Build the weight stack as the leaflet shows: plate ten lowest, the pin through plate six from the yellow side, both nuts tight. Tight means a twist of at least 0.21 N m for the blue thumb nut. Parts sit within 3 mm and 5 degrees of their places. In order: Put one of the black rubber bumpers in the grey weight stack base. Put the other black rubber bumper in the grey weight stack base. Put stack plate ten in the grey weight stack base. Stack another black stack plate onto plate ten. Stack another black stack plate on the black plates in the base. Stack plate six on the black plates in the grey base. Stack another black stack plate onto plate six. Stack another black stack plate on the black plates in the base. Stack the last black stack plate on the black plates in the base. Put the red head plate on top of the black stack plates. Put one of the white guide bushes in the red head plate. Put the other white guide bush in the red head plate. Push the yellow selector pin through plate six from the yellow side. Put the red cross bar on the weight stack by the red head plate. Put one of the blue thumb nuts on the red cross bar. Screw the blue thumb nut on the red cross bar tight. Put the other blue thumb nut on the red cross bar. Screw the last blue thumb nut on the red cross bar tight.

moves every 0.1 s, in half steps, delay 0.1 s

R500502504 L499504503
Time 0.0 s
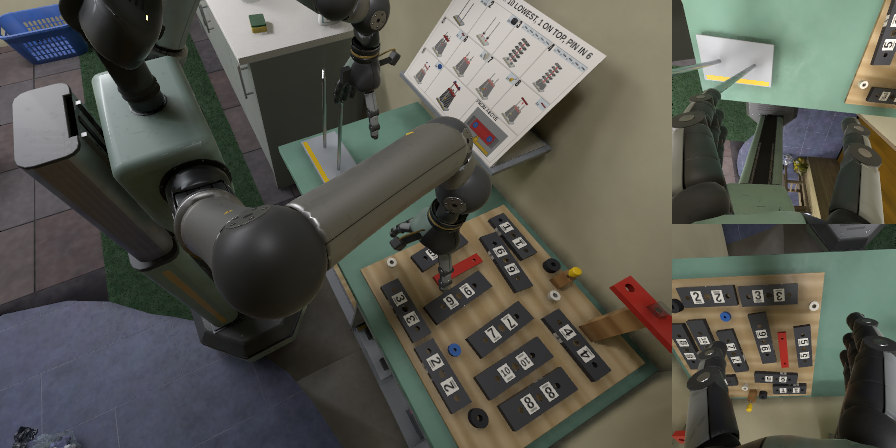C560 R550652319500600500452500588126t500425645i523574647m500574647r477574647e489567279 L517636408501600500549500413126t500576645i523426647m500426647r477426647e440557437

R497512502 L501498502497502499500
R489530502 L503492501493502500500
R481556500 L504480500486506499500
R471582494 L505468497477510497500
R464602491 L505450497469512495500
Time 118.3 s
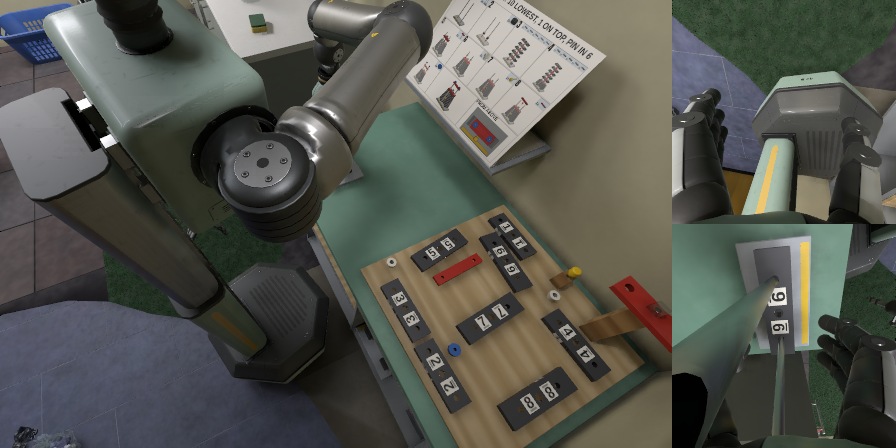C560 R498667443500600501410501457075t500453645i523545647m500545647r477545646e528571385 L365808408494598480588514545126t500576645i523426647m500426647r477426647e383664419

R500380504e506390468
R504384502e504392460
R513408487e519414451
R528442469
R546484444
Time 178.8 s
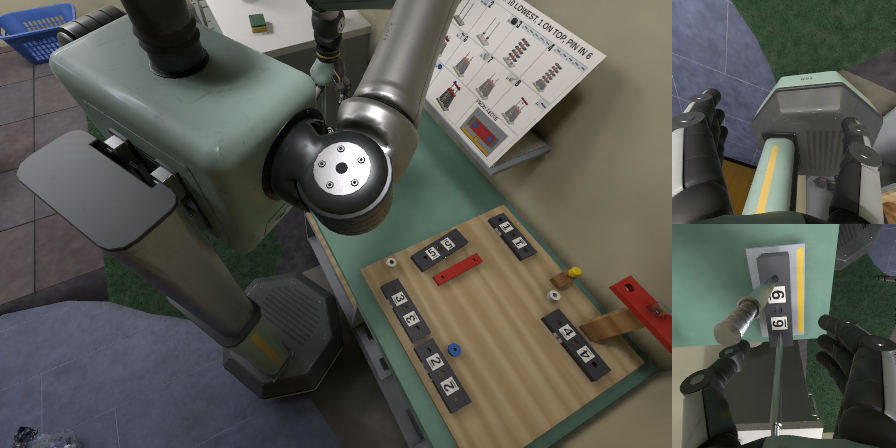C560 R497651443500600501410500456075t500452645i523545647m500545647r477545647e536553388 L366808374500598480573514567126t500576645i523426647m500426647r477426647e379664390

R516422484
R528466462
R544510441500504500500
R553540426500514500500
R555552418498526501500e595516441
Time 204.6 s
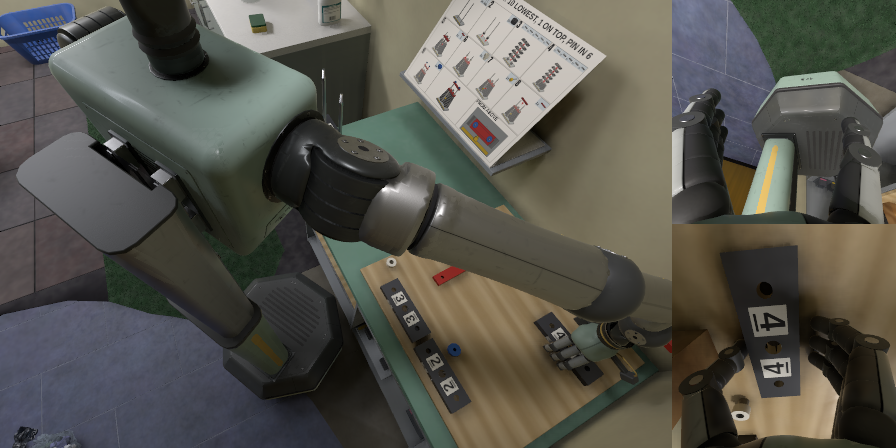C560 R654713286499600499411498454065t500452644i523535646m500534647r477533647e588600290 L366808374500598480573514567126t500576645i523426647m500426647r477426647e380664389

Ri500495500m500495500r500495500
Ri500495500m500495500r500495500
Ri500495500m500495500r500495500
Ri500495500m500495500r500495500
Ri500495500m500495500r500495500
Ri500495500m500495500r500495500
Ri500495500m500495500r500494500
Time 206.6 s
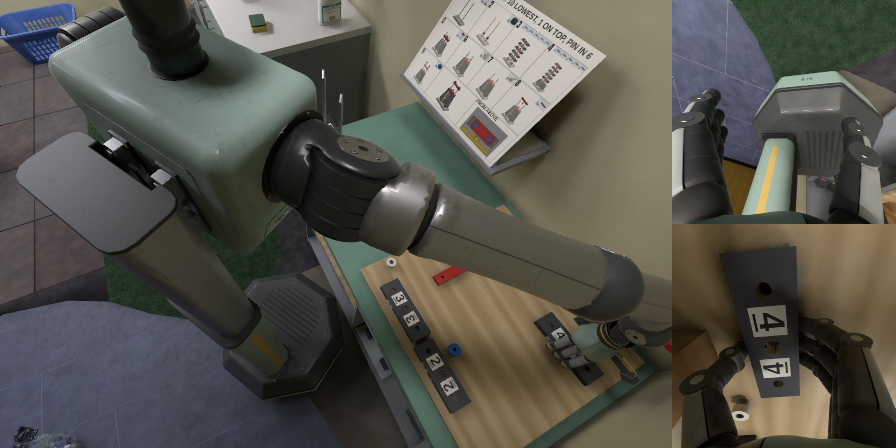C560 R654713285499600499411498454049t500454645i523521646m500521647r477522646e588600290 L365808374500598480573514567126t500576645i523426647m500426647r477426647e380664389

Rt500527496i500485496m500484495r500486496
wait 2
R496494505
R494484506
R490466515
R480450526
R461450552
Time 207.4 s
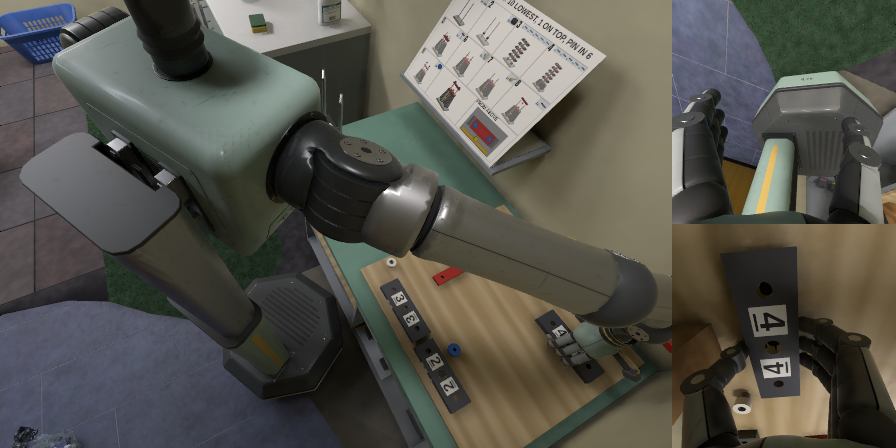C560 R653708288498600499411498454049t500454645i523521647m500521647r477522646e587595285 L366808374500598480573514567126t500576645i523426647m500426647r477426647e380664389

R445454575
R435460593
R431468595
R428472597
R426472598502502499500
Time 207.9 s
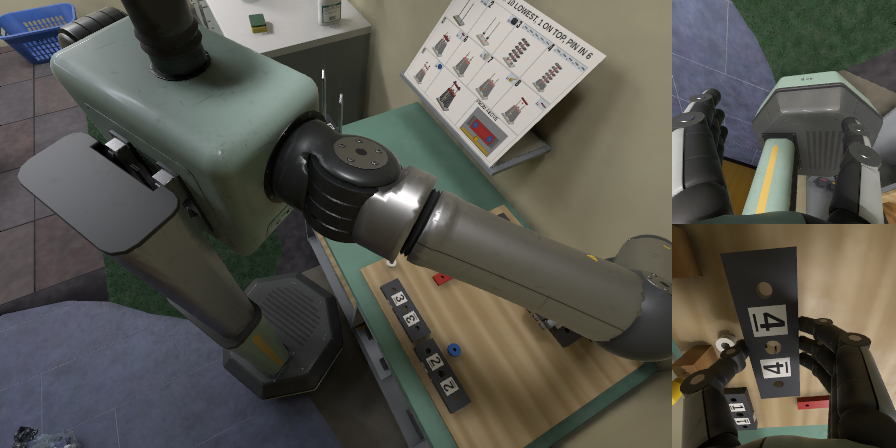C560 R636700311498600499411498454049t500454645i523521647m500521647r477522647e585588276 L366808374500598480573514567126t500576645i523426647m500426647r477426647e380664389

R427472593
R428470590
R426470591
R426472591
R423472593
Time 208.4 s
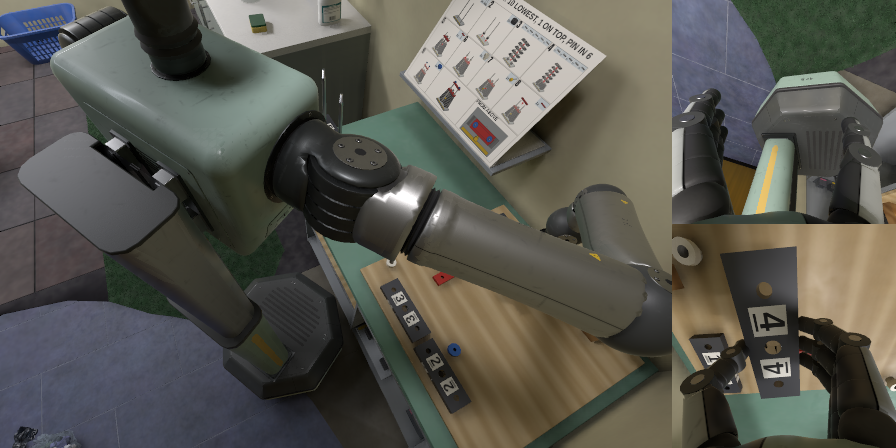C560 R616693335499600500411499455049t500454645i523521647m500521647r477522647e586588279 L366808374500598480573514567126t500576645i523426647m500426647r477426647e380664389

R424470588
R422468584
R422468584
R420468583
R418466582e513498553
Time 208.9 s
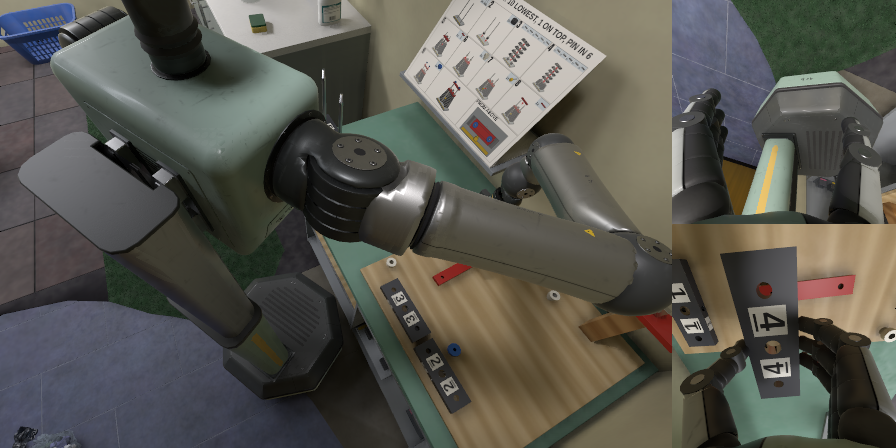C560 R596686357499600500411499455049t500454645i523521647m500521647r477522647e590590292 L366808374500598480573514567126t500576645i523426647m500426647r477426647e380664389

R419462579e511492554
R418460577502502499500e511476561
R420456576e511460568
R424452571e505448567
R428448574500500500500e499438573 Le485492518
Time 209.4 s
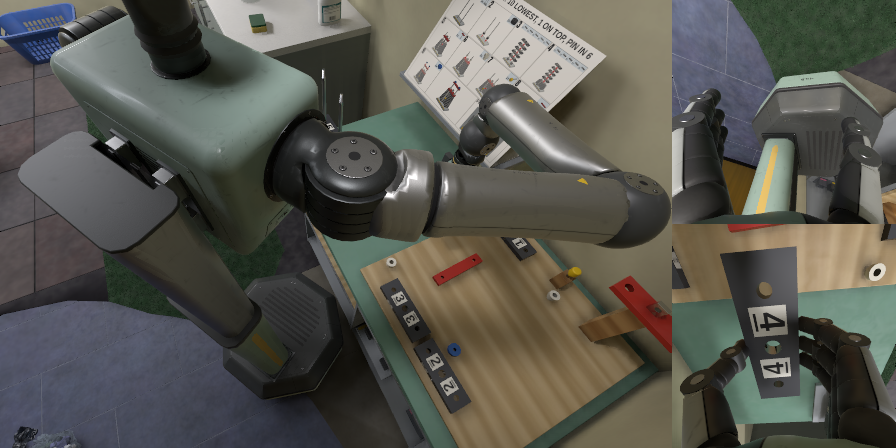C560 R574676377500600500410500456049t500454645i523521647m500521647r477522647e593583314 L365808374500598480573514567126t500576645i523426647m500426647r477426647e381664388

R435444574e490426576
R441438577e482416571
R446434581e472410570
R453436584e468426566
R456436590e467448562
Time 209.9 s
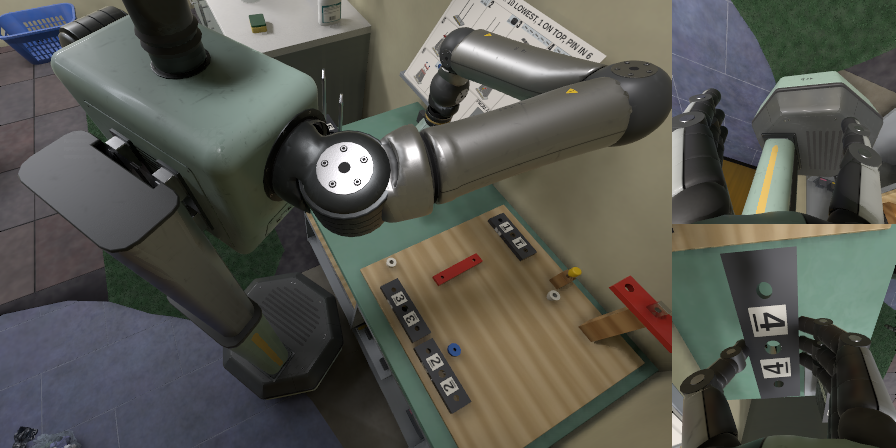C560 R559660398500600500410500456049t500454645i523521647m500521647r477522647e586563339 L366808374500598480573514567126t500576645i523426647m500426647r477426647e380664389

R452440592e461454563
R451442593e453444561
R446444589501500497500e449450559
R442446586e451466555
R437452585e442458551
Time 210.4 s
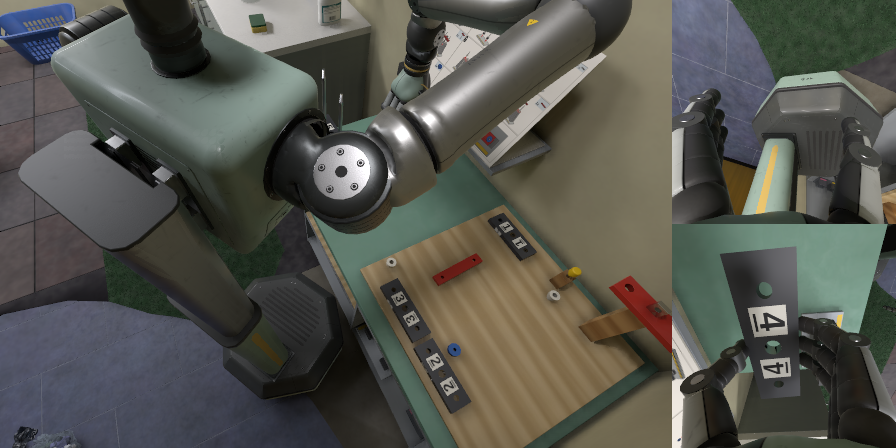C560 R545645421500600500410500456049t500454645i523521647m500521647r477522647e571551361 L366808374500598480573514567126t500576645i523426647m500426647r477426647e380664389

R431454583502502499500e434454549
R424454579e435466546
R416456574e436478545
R411462565e433478540
R410466556e430470531
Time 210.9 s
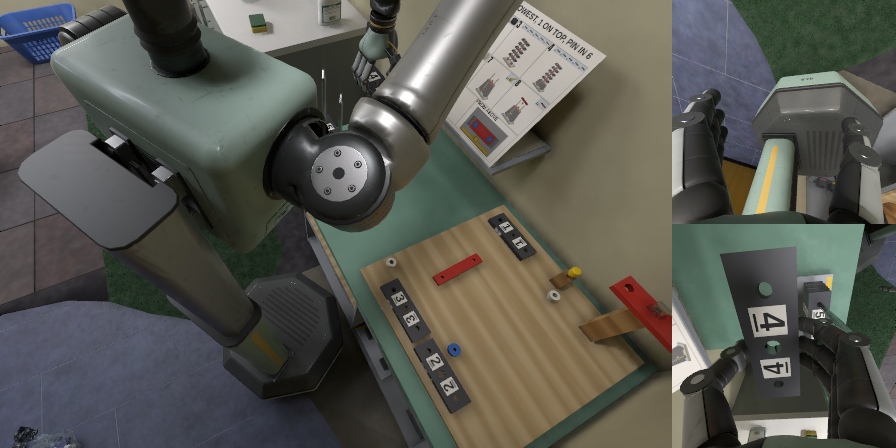C560 R524634441500600500410500457049t500454645i523521647m500521647r477522647e549544377 L366808374500598480573514567126t500576645i523426647m500426647r477426647e380664389

R419472544e438472521
R437478531e460482510
R460488519e484490500
R483492510e503490493
Re512490488
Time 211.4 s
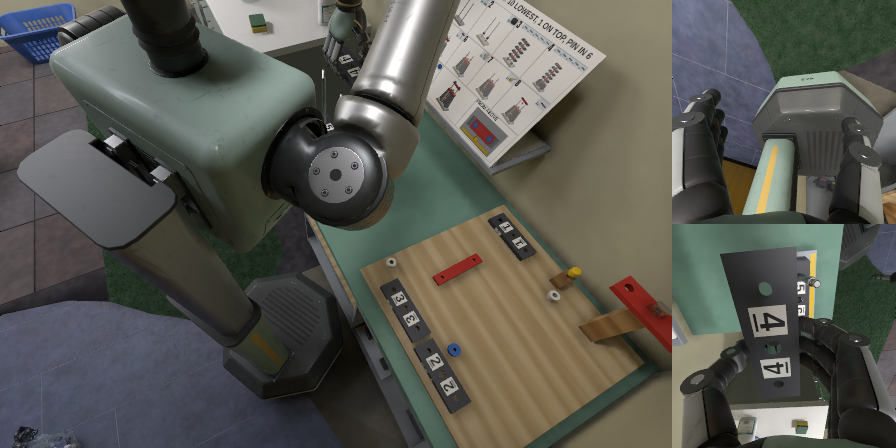C560 R509630448500600501410501457049t500454645i523521647m500521647r477522647e535542383 L365808374500598480573514567126t500576645i523426647m500426647r477426647e380664389

hold
Ri500485495m500486496
hold
hold
hold
R500498504
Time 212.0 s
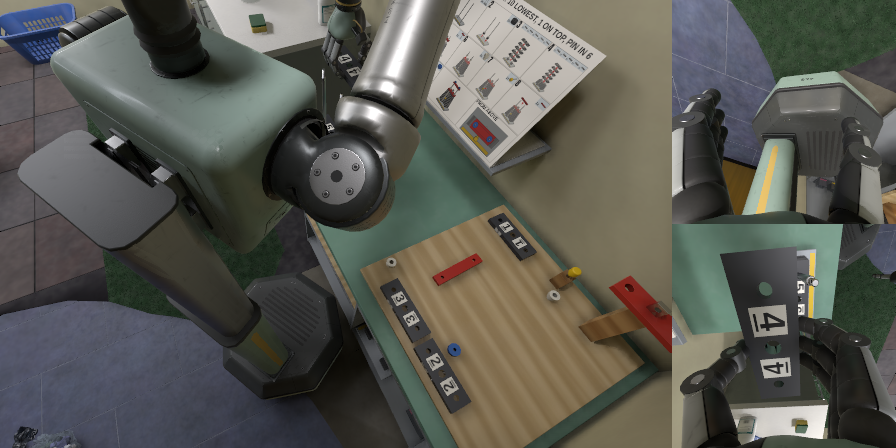C560 R509630448500600501410501457049t500454645i523521647m500521647r477522647e535542383 L365808374500598480573514567126t500576645i523426647m500426647r477426647e380664390

R500500504
hold
hold
hold
R490496499
R478498495
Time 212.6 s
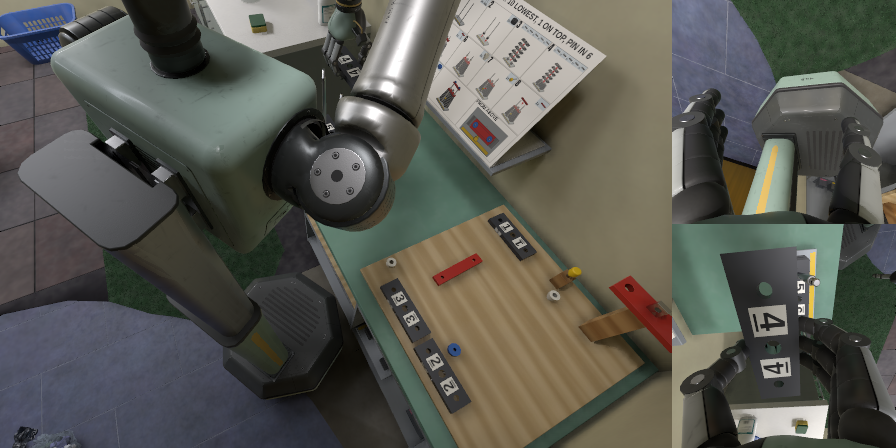C560 R509630448500600501410501457049t500454645i523521647m500521647r477522647e535542383 L365808374500598480573514567126t500576645i523426647m500426647r477426647e380664390

R461500486
R451504481
R453508484
R465514488
R481524495
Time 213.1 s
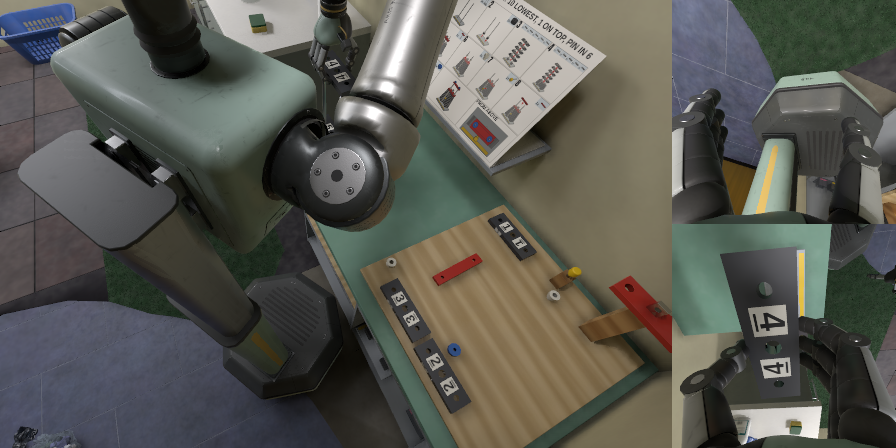C560 R499632444500600501410501457049t500454645i523521647m500521648r477522647e534543384 L365808374500598480573514567126t500576645i523426647m500426647r477426647e380664390

R496532500e520508498
R499534503e520508498
R500534504e520510498
R498544504e521518499 L497510502
R499556503e520524502
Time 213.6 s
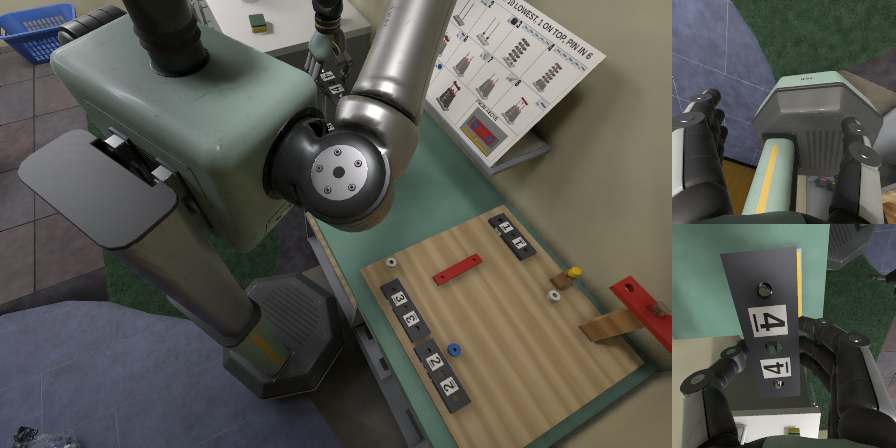C560 R497642443500600501410501457049t500454645i523521647m500521648r477522647e534549387 L366808374500598480573514567126t500576645i523426647m500426647r477426647e380664389

R499574503e520534506
R498586504e520544509
R499592503e515546510
R499590503e512546509 L497510502
R499586503e511546507
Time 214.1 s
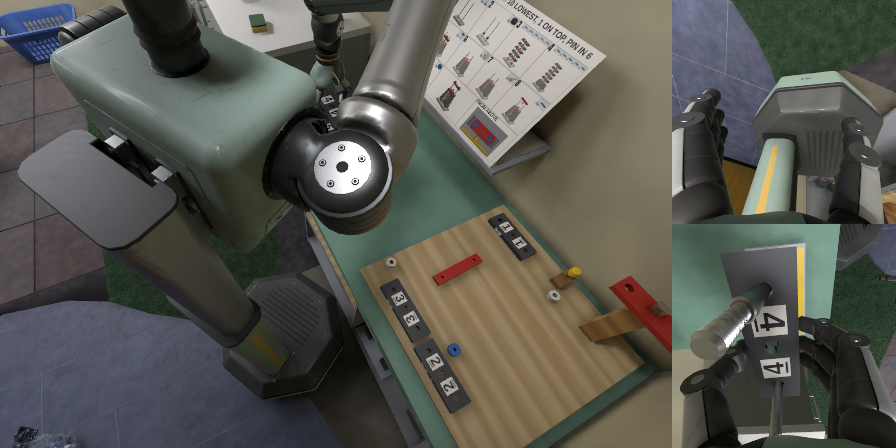C560 R498665443501600500410501457049t500454645i523521647m500521648r477522647e534563392 L366808374500598480573514567126t500576645i523426647m500426647r477426647e380664389

R500580504e510544505
R500564504e513536502
R500544504e509518499
R500524504
R499508503
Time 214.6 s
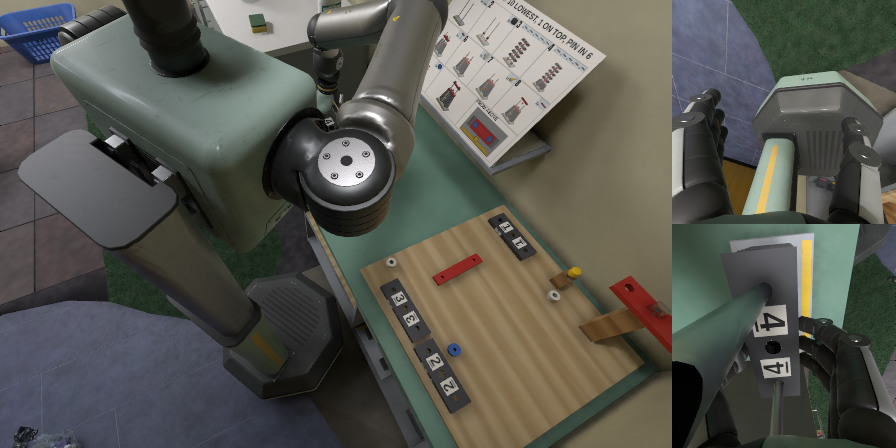C560 R498683443501600500410501456049t500454645i523522647m500521648r477522647e533573394 L366808374500598480573514567126t500576645i523426647m500426647r477426647e379664390

R499504503
hold
hold
R500508504t500520498i500488497m500489497r500489497
Rt500507500i500496499m500496499r500496499
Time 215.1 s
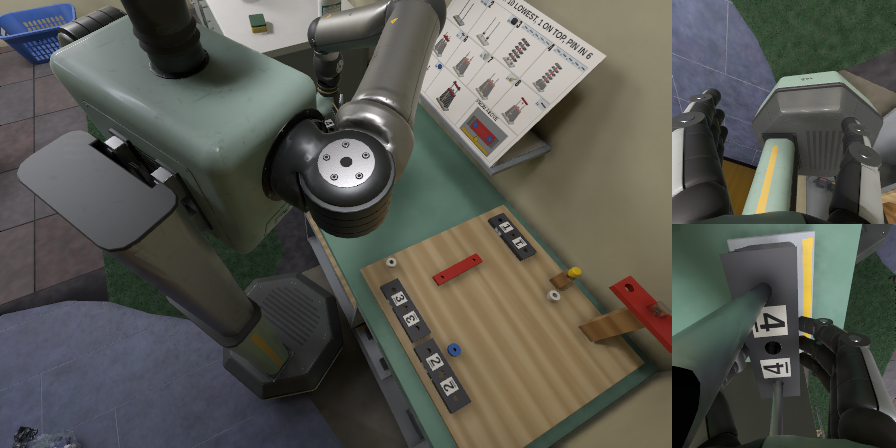C560 R498683443500600501410501456048t500454645i523521647m500520647r477522647e533573394 L365808374500598480573514567126t500576645i523426647m500426647r477426647e379664390

Rt500499500i500501500m500501500r500501500
hold
Ri500501500m500501500r500501500
R499506503t500500499i500501500m500501500r500501500
Rt500498500i500503500m500503500r500503500
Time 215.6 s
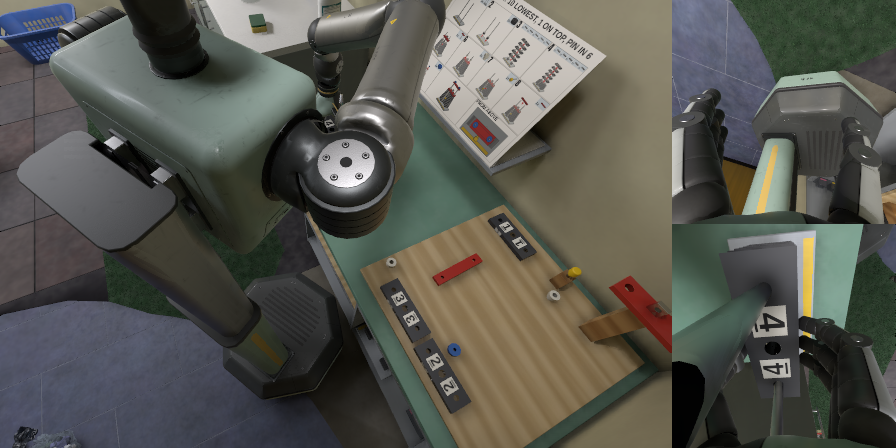C560 R498683443501600501410501456053t500452645i523523647m500522648r477524647e533573394 L366808374500598480573514567126t500576645i523426647m500426647r477426647e379664390

Rt500494500i500508499m500508499r500509500
Rt500490501i500514500m500515499r500515500
Rt500490500i500517500m500517499r500518500
Rt500495500i500515500m500516500r500514500
Rt500499500
